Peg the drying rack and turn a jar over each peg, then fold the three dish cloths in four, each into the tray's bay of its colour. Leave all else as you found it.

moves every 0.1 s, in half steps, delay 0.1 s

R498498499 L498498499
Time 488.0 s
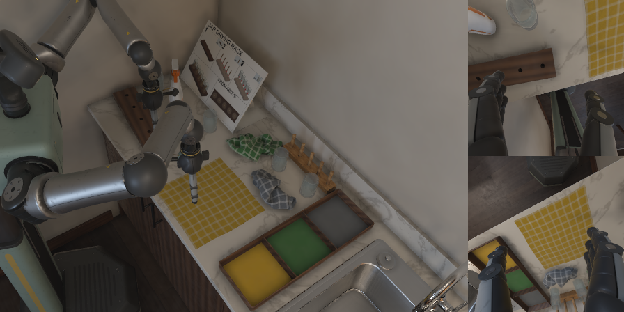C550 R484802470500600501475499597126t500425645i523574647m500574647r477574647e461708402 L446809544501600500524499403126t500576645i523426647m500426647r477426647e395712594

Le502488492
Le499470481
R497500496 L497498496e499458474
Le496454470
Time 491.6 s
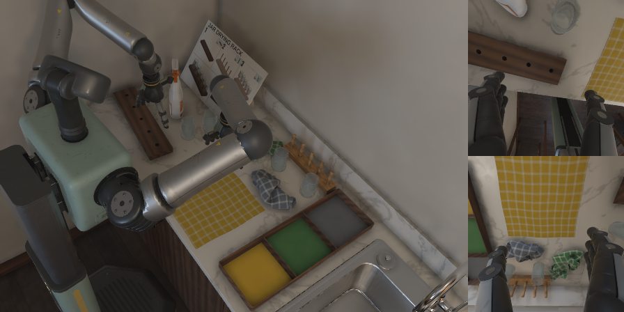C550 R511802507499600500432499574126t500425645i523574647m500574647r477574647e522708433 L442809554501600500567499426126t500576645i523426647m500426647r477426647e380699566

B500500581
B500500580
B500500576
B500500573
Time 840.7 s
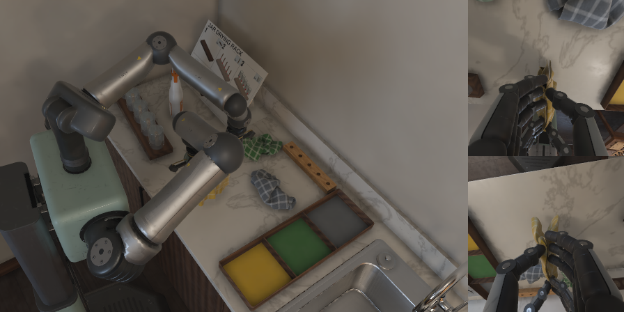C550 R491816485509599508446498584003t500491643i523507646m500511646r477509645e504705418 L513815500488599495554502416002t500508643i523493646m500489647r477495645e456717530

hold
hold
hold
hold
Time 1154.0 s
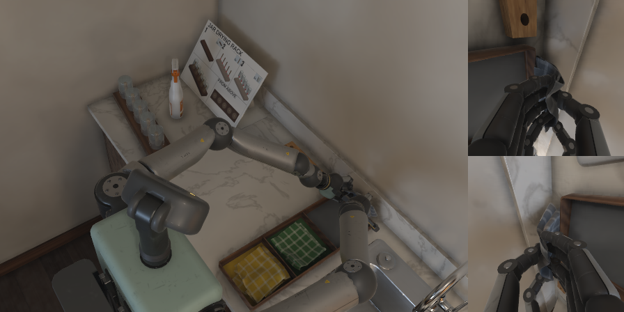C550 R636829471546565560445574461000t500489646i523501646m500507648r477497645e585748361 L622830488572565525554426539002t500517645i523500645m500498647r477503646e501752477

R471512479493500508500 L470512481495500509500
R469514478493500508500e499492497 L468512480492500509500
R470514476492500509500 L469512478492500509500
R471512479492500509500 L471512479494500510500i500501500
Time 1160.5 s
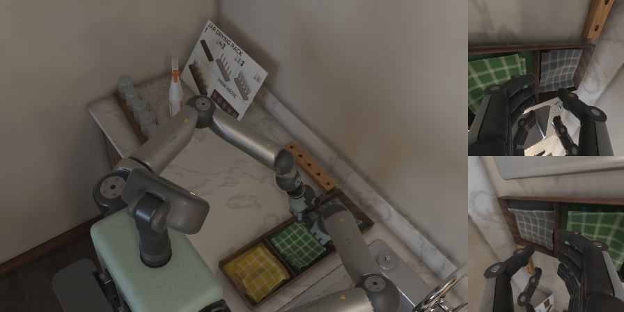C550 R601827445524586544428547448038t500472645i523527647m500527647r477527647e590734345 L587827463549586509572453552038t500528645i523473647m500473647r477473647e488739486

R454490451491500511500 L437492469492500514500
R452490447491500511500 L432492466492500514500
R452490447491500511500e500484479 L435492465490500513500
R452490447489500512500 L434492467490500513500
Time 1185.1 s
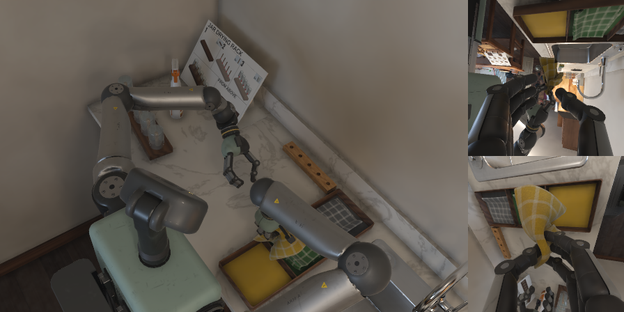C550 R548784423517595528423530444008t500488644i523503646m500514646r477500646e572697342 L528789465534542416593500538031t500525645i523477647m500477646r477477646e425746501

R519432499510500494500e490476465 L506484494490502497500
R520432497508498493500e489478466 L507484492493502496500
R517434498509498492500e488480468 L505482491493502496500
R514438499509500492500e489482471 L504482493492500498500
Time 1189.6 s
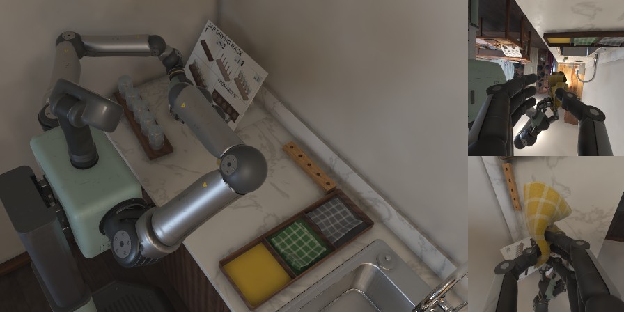C550 R504759487525589539427544448008t500488644i523503646m500514646r477500646e515686391 L479783528534531411593500536031t500525645i523477647m500477646r477477646e376748565

hold
hold
hold
hold
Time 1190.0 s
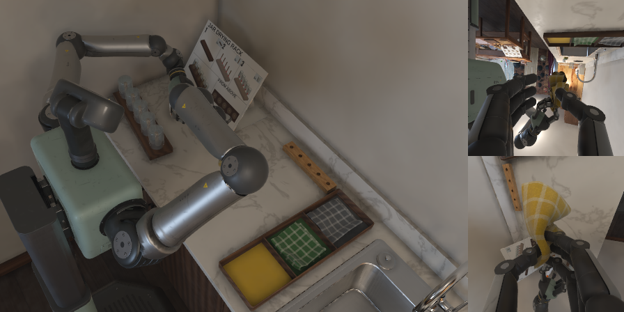C550 R505759487525589539427544448008t500488644i523503646m500514646r477500646e515686391 L480783527534531411594500535031t500525645i523477647m500477646r477477646e376748565

L499498497
hold
hold
hold
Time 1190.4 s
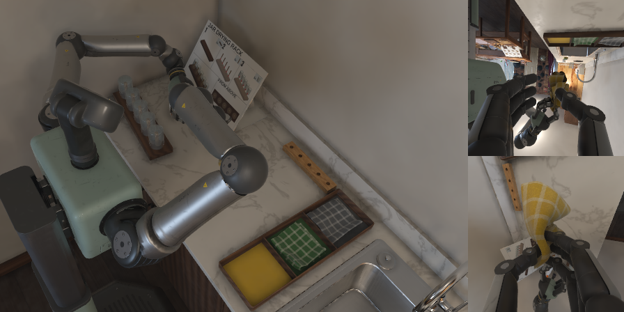C550 R505759487525589539427544448008t500488644i523503646m500514646r477500646e515686391 L480783527534531411594500535031t500525645i523477647m500477646r477477646e376748565

R504498500500504500500 L508498491500496500500t500499500i500501500m500502500r500501500
R510496503500510500500 L520498484498492499500t500497500i500502500m500501500
R517496507500516500500 L531496478497486498500t500499500i500501500
R523494508501520498500 L540496474495482497500t500498500i500501500m500501500r500501500
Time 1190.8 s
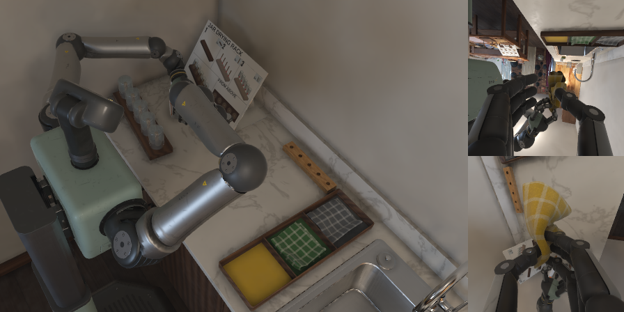C550 R506759488527589538424543451008t500488644i523503646m500514646r477500646e514686393 L483782526537530412592500539028t500523645i523479647m500478646r477478646e376749565

R523494508501520498500 L543496472496480495500t500501500
R525494509500522500500e481488521 L544494470496480495500t500501500
R525496509500522500500e470480520 L544494470495480497500t500501500
R525494509501520498500e476486523 L544494470495480497500i500499500
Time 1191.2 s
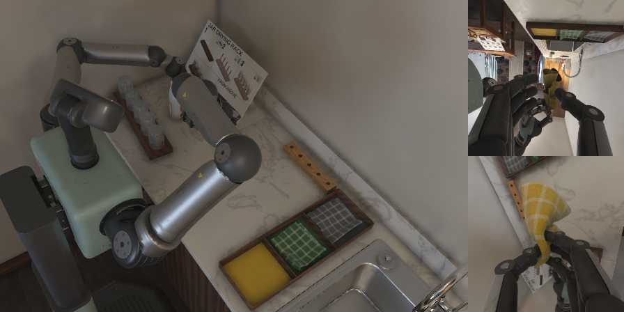C550 R512758491532589532417543464008t500488644i523503646m500514646r477500646e511684397 L493782521550526418585499552028t500524645i523479647m500479646r477478646e375754565

R525494509501520498500e485496526 L543494472496480495500
R525494509503522499500e489500528 L543496472496480495500t500499500
R523496508502520501500e487496527 L541496472495482497500
R519496506500516500500e482494524 L534494476495484497500
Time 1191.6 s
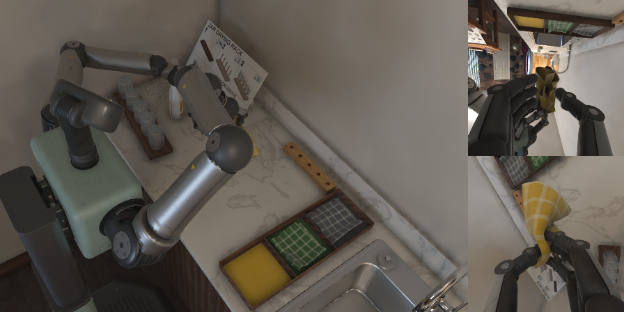C550 R517758494537589527413544478008t500488644i523503646m500514646r477500646e507682402 L503781515562521425577500564028t500524645i523478647m500479646r477479646e377758565

R516494504501514498500e479492520 L527494481497488496500
R511496504501512498500e483494518 L521498482497490496500
R508496502500508500500e489498515 L517498486498492499500
R506498501500506500500 L513498489498494499500
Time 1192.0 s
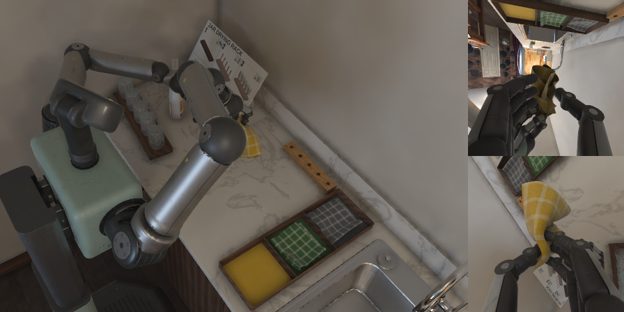C550 R521757496540589523411544486008t500488644i523503646m500514646r477500646e503680406 L509780512569518430571500570027t500523645i523478647m500479646r477479646e380760565

R504498497 L507498492500496500500
hold
hold
hold
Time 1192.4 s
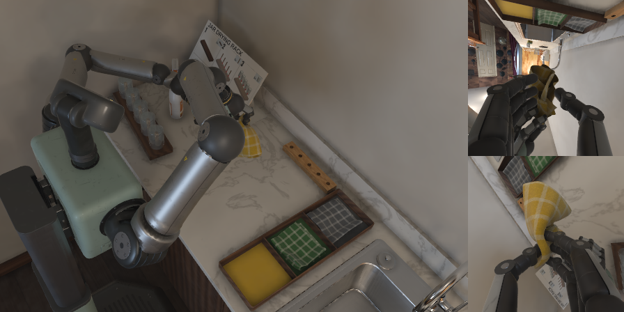C550 R522757496541589523411544488008t500488644i523503646m500514646r477500646e502680407 L511780511571518431570500572027t500523645i523478647m500479646r477479646e381760565

hold
hold
hold
hold
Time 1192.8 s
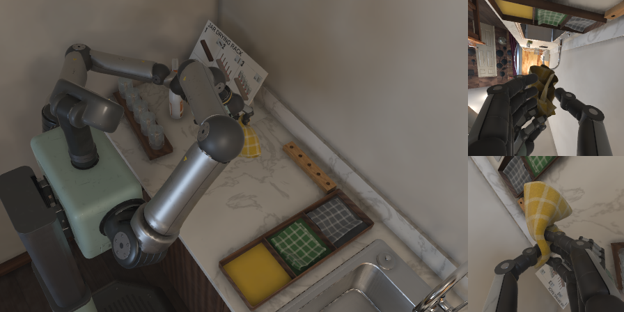C550 R522757496541589523411544488008t500488644i523503646m500514646r477500646e502680407 L511780511571518431570500572027t500523645i523478647m500479646r477479646e381760565

hold
hold
L500498491
L502498488
L507500483
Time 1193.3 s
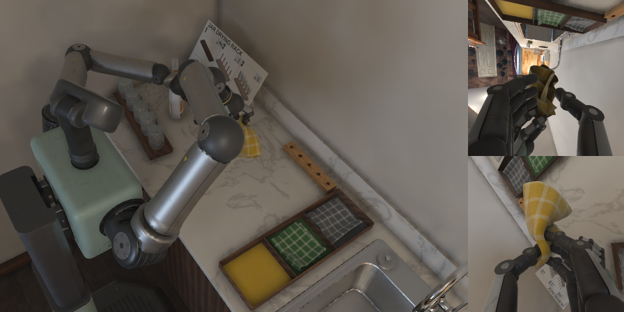C550 R522757496541589523411544488008t500488644i523503646m500514646r477500646e502680407 L511780511571518431570500572027t500523645i523478647m500479646r477479646e381760565

L509500480
L511500476
L512498479
L514498480
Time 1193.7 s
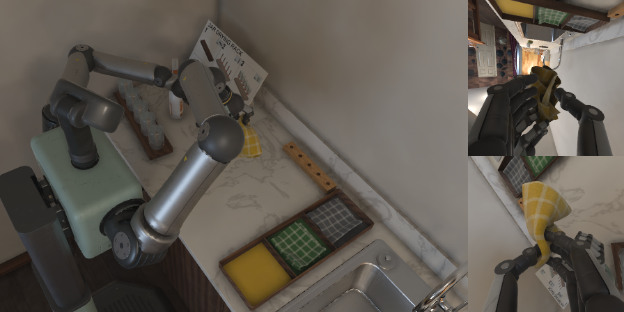C550 R522757496541589523411544488008t500488644i523503646m500514646r477500646e502680407 L513781507571518431570500572027t500523645i523478647m500479646r477479646e384761565

L514498480
L512500484
L510500487
L506498490
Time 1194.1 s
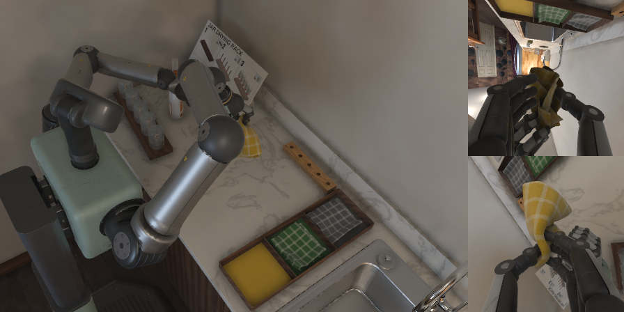C550 R522757496541589523411544488008t500488644i523503646m500514646r477500646e502680407 L516781504571518431570500572027t500523645i523478647m500479646r477479646e388762565

L505498491
hold
L500498496
hold
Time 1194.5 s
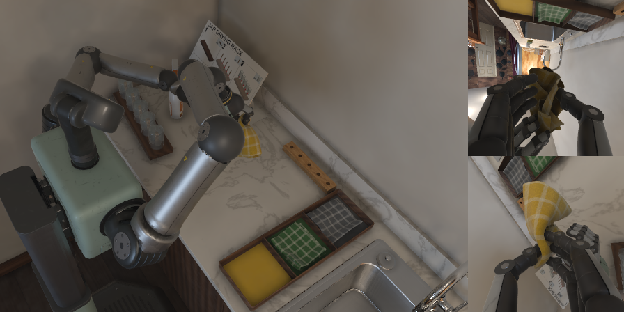C550 R522757496541589523411544488008t500488644i523503646m500514646r477500646e502680407 L517781503571518431570500572027t500523645i523478647m500479646r477479646e389762565

hold
Lt500497500i500504500m500503500r500503500
L501498498t500495500i500505500m500504500r500504500
Li500505500m500504500r500504500
Lt500495500i500505500m500504500r500504500
Lt500495500i500505500m500504500r500504500
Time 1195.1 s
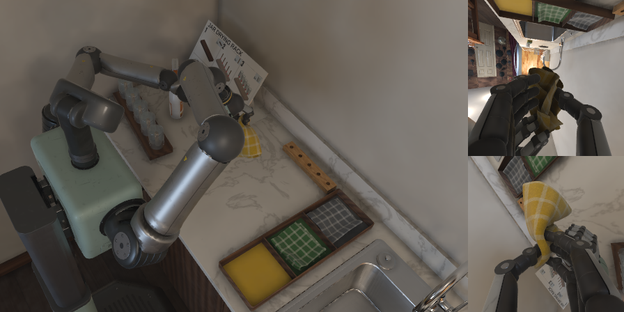C550 R522757496541589523411544488008t500488644i523503646m500514646r477500646e502680407 L517781503571518431570500572019t500519645i523483647m500482646r477482646e389762565

Lt500495500i500505500m500504500r500504500
Lt500495500i500505500m500504500r500504500
Lt500495500i500505500m500504500r500504500
Lt500495500i500505500m500504500r500504500
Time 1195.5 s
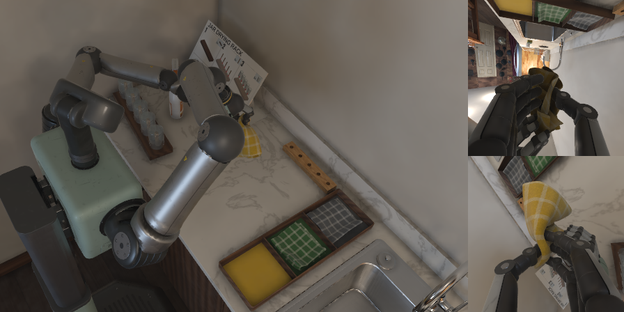C550 R522757496541589523411544488008t500488644i523503646m500514646r477500646e502680407 L517781503571518431570500572010t500514645i523488647m500487646r477486646e389762565

Lt500495500i500505500m500505500r500504500
Lt500495500i500505500m500505500r500505500
Lt500495500i500506500m500505500r500505500
Lt500495500i500506500m500505500r500505500
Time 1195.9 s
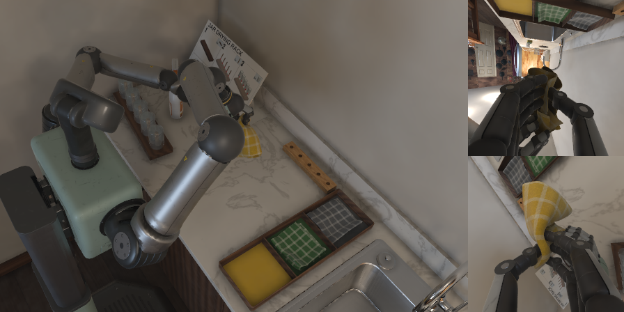C550 R522757496541589523411544488008t500488644i523503646m500514646r477500646e502680407 L517781503571518431570500572000t500509645i523494647m500491647r477492647e389762565

L499498497t500494500i500506500m500506500r500505500
L501498498t500493499m500507499r500505500
Lt500498499m500503499r500505500
Lt500494497i500502499m500506497r500501499
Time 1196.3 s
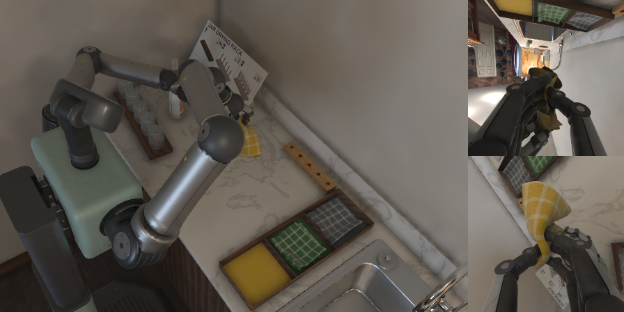C550 R522757496541589523411544488008t500488644i523503646m500514646r477500646e502680407 L518781503571518431570500572000t500508647i523500647m500491649r477497647e389762565

L501498498t500490496i500503499m500508497r500502499
Lt500488495i500504498m500510497r500503498
L501498498
hold
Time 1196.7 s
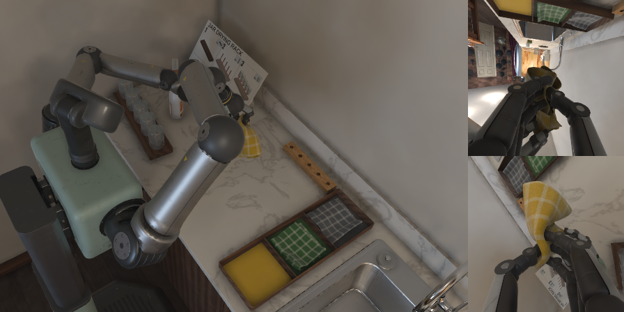C550 R522757496541589523411544488008t500488644i523503646m500514646r477500646e502680407 L518780504571518431570500572000t500506646i523503645m500490649r477498646e390762565

L501498498m500510496
hold
hold
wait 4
R501494494503496502500 L499494497504500500500
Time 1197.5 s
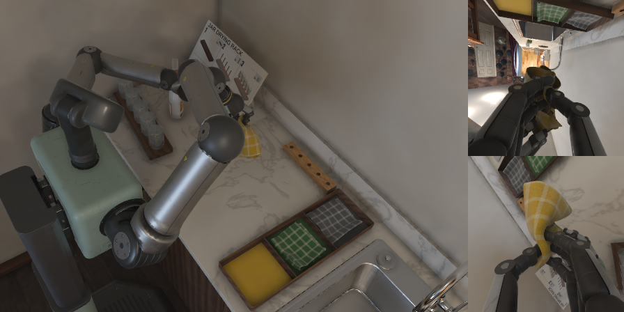C550 R522757496541589523411544488008t500488644i523503646m500514646r477500646e502680407 L518780504571518431570500572000t500506646i523504645m500490649r477499646e390762565

R503490490509492505500 L497486496510500503500
R503488486512490507500 L497480496512500507500
R504486481516486509500 L497476496516500509500
R505486482518484508500 L497474498518500508500
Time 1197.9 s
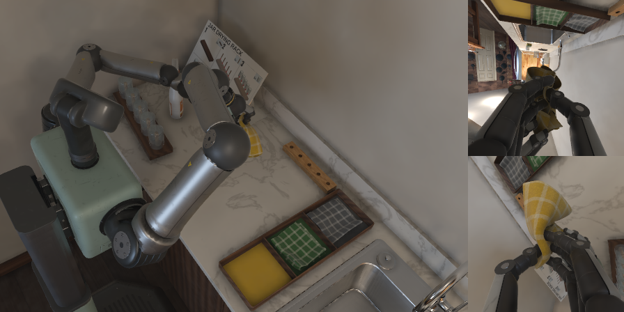C550 R522756495537588529410542486008t500488644i523503646m500514646r477500646e506681401 L518778504570523433570498572000t500506646i523504645m500490649r477499645e390759566

R506486485518484508500 L497472498520502509500e514456499
R503486486517484510500 L496474500520502509500e517456498
R503486486517484510500 L496474500518500508500e514460499
R503488486517484510500 L497474498518500508500
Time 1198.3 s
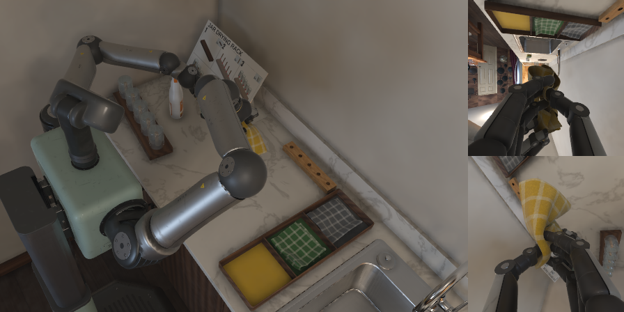C550 R523753492527585545410538481008t500488644i523503646m500514646r477500646e515686386 L517773504568537436571493571000t500505646i523504645m500490649r477500645e392751566

R503488486517484510500 L497474498519500511500
R505486487517484510500e529530448 L497472498519500511500
R505488487517484510500 L496474500518500508500
R502490488517484510500 L497474498518500508500
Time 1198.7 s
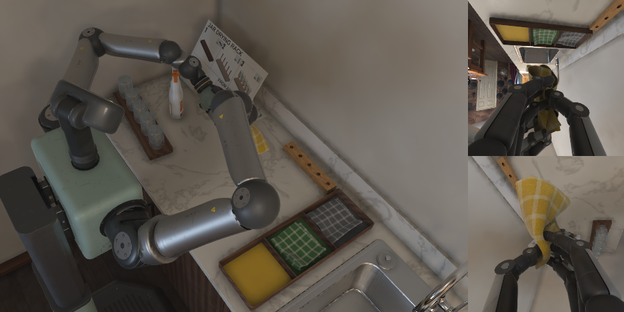C550 R525750490513579560410534474008t500489643i523503646m500514646r477500646e523695371 L516767505564551443571488569000t500505646i523504645m500489649r477500645e397739565

R500490491518484508500 L496474500520500509500
R500490491518484508500 L497474498518502508500
R501492489517484510500 L497474498517502510500
R502492492517484510500 L496474500517500510500
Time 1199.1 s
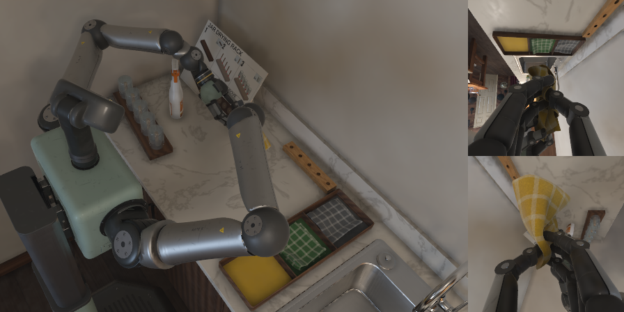C550 R525748489502572570411533469008t500489643i523503646m500514646r477500646e527702363 L516763505561561450572483567000t500504645i523504645m500489649r477500645e400733563

R502490492517484510500 L496474500518500508500
R499492493514488508500 L496480500515500506500
R498494495510490506500 L495484497511500504500
L496492500505500503500
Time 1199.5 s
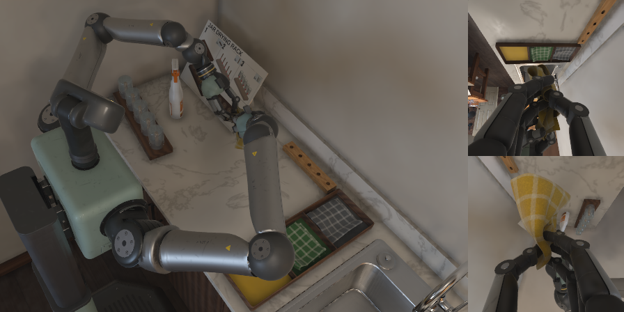C550 R526746487489563577412531463008t500489643i523503645m500514646r477500646e530711356 L515758505556571458574480564000t500504645i523504645m500489649r477500645e405724560

L497496501
L497498501
hold
hold
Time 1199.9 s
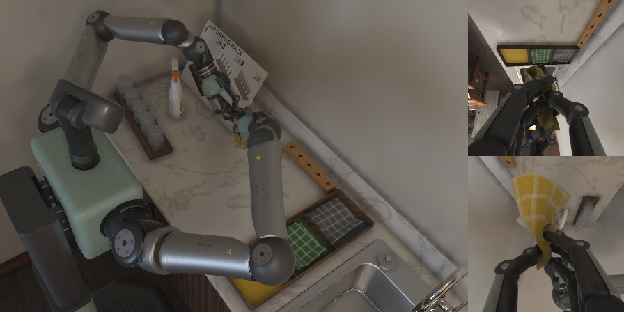C550 R526746487487561578413531462008t500489643i523503646m500514646r477500646e530712355 L515757505555573459574479564000t500504645i523504645m500489649r477500645e406722559

hold
R496498500 L497498498
L496498500
hold
hold
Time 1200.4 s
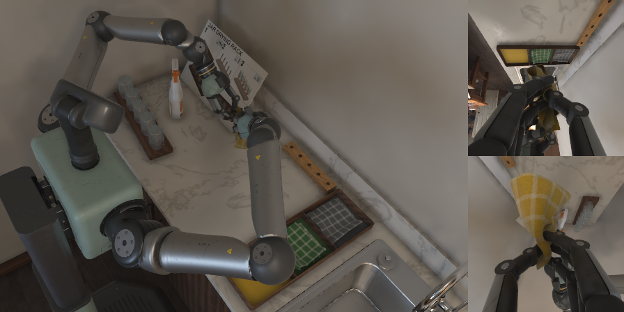C550 R526746487487561578413531462008t500489643i523503646m500514646r477500646e530712355 L515757505555573459574479564000t500503645i523504645m500489649r477500645e406722559

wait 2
R497498498t500504499
Rt500499500i500504500m500501500r500504500
R497496496t500492501i500514501m500506500r500515501 L497496501
R498494495t500486502i500516501m500509501r500523501 L497494501
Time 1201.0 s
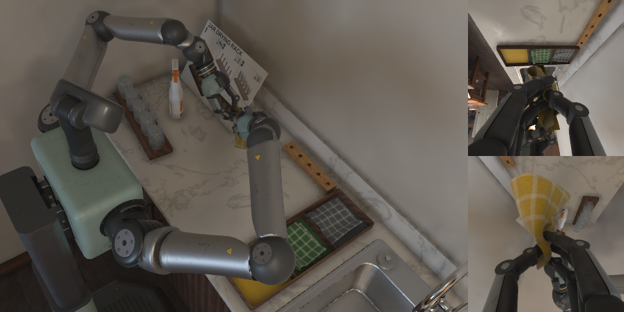C550 R526746487487561578413531462008t500489643i523503645m500514646r477500646e530712355 L515757505555573459574479564000t500503645i523504645m500489649r477500645e405722559

Rt500486502i500517501m500509501 L496494500
R498496495t500491500r500513500
R498496495t500495500r500506500 L496496500
R497496496t500498500m500501500 L497494501
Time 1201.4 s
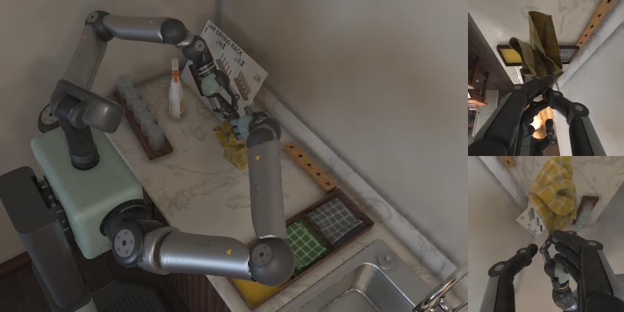C550 R526745486487561578413531462029t500476645i523521647m500523647r477521647e530712354 L515756506555573459574479564000t500503645i523504645m500489649r477500645e405722559

R497496496
hold
L497498498
hold
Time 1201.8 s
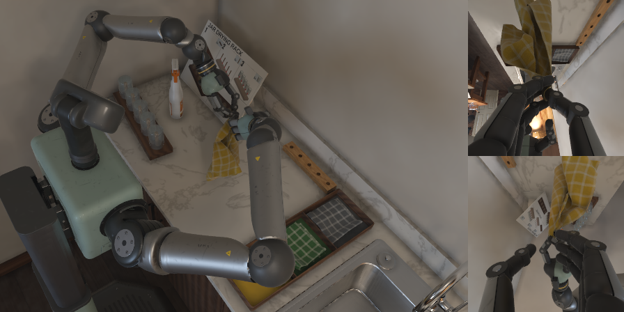C550 R526745486487561578413531462032t500474645i523524647m500524647r477523647e530712354 L515756506555573459574479564000t500503645i523504645m500489649r477500645e405722559

hold
hold
hold
hold
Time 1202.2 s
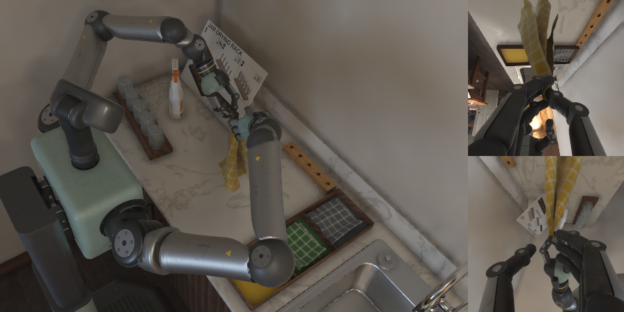C550 R526745486487561578413531462032t500474645i523524647m500524647r477524647e530712354 L515756506555573459574479564000t500503645i523504645m500489649r477500645e405722559

hold
hold
hold
hold
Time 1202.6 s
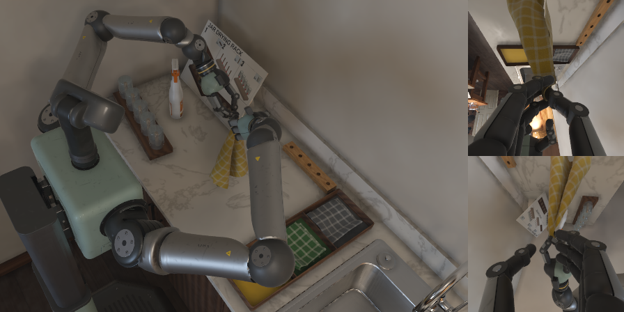C550 R526745486487561578413531462032t500474645i523524647m500524647r477524647e530712354 L515756506555573459574479564000t500503645i523504645m500489649r477500645e405722559

hold
hold
hold
hold
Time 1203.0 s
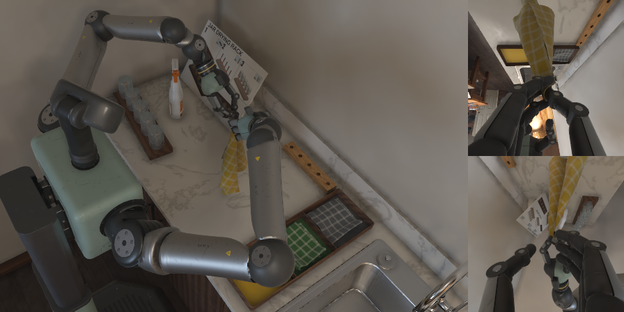C550 R526745486487561578413531462032t500474645i523524647m500524647r477524647e530712354 L515756506555573459574479564000t500503645i523504645m500489649r477500645e405722559

hold
hold
hold
hold
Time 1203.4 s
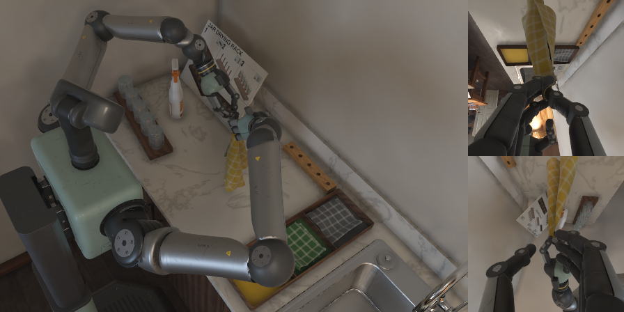C550 R526745486487561578413531462032t500474645i523524647m500524647r477524647e530712354 L515756506555573459574479564000t500503645i523504645m500489649r477500645e405722559

hold
hold
hold
hold
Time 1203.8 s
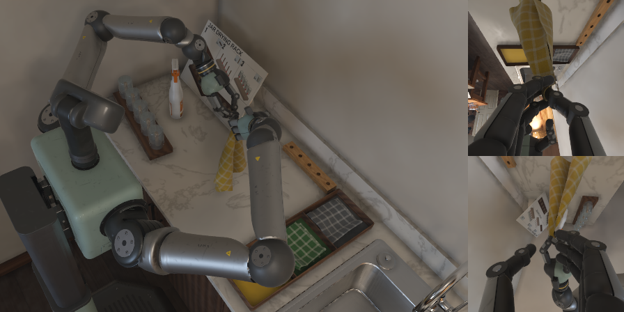C550 R526745486487561578413531462032t500474645i523524647m500524647r477524647e530712354 L515756506555573459574479564000t500503645i523504645m500489649r477500645e405722559

hold
hold
hold
hold
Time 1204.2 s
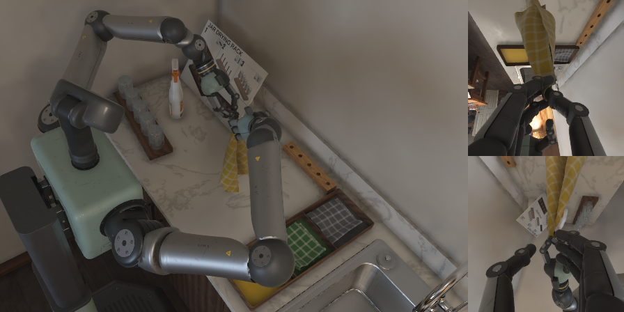C550 R526745486487561578413531462032t500474645i523524647m500524647r477524647e530712354 L515756506555573459574479564000t500503645i523504645m500489649r477500645e405722559

hold
hold
hold
hold
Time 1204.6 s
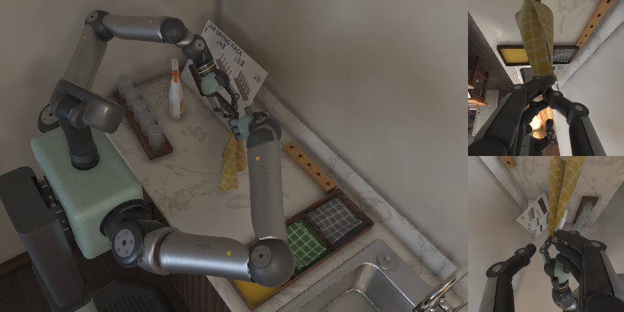C550 R526745486487561578413531462032t500474645i523524647m500524647r477524647e530712354 L515756506555573459574479564000t500503645i523504645m500489649r477500645e405722559

hold
hold
hold
hold
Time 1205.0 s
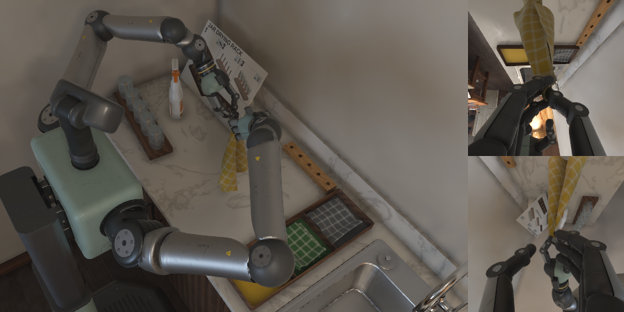C550 R526745486487561578413531462032t500474645i523524647m500524647r477524647e530712354 L515756506555573459574479564000t500503645i523504645m500489649r477500645e405722559

hold
hold
hold
hold
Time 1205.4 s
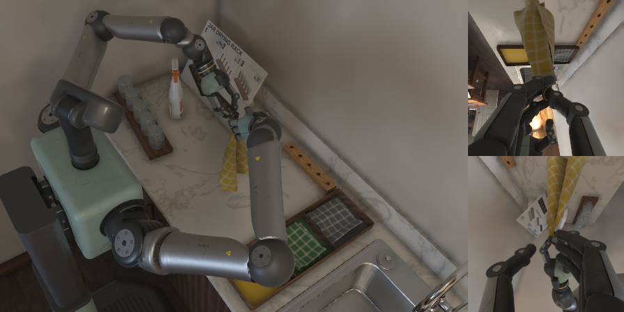C550 R526745486487561578413531462032t500474645i523524647m500524647r477524647e530712354 L515756506555573459574479564000t500503645i523504645m500489649r477500645e405722559

hold
hold
hold
hold
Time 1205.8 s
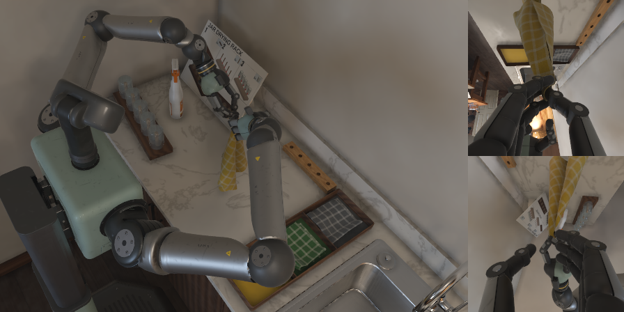C550 R526745486487561578413531462032t500474645i523524647m500524647r477524647e530712354 L515756506555573459574479564000t500503645i523504645m500489649r477500645e405722559

hold
hold
hold
hold
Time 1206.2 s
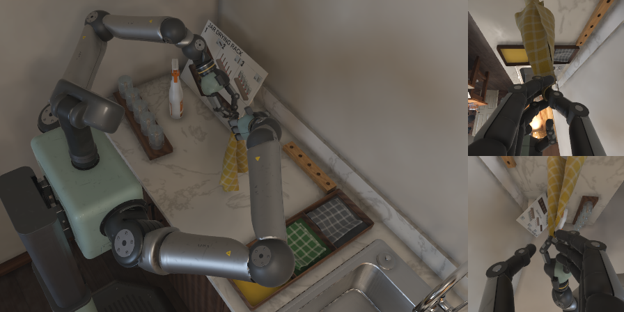C550 R526745486487561578413531462032t500474645i523524647m500524647r477524647e530712354 L515756506555573459574479564000t500503645i523504645m500489649r477500645e405722559

hold
hold
hold
hold
